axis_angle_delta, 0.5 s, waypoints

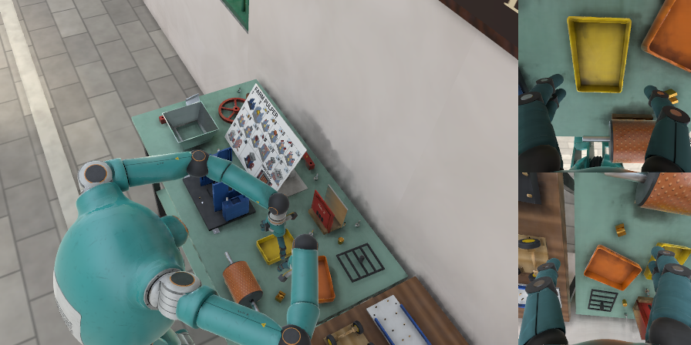R 402 -336 173, 1 0 -100, 0 100 0, 126, tips 0 -75 146, 12 74 147, -12 74 147. L 478 -135 91, 0 0 -100, -22 -98 0, 116, tips 0 68 146, 12 -66 147, -12 -66 147. Base. Camera -172 -766 1581, 42 47 -77, 78 -63 4

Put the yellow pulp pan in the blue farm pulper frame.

right position: 0.0 0.0 0.1; rotation: -0.04 0.99 -0.16 0.4; thumb: 0.0 0.0 0.0; middle: 0.0 0.0 0.0
left position: 0.9 1.3 -2.6; rotation: -0.22 -0.29 0.93 0.6; gripper: 11.6; thumb: 0.0 0.0 0.0; index: 0.0 0.0 0.0; middle: 0.0 0.0 0.0
base: -0.1 -0.1 0.0
